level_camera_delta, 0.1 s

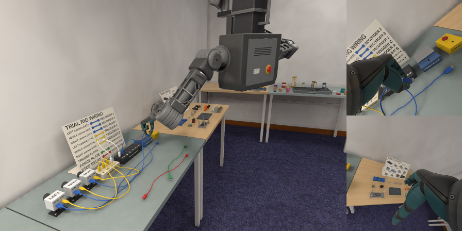R 431 59 1688, 0 100 0, -60 0 80, 96, tips 15 -12 123, 21 106 124, 4 106 125, -13 107 122. L -190 542 1314, -4 100 -4, 91 2 -42, 5, tips 17 -33 124, 15 -61 125, 6 -45 62, -10 -43 56. Base. Camera 681, -1 30 95, 100 4 0

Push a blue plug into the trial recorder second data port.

R500500500 L469500489482499507495t500493498i501507498m500500500r500500500 B500500500
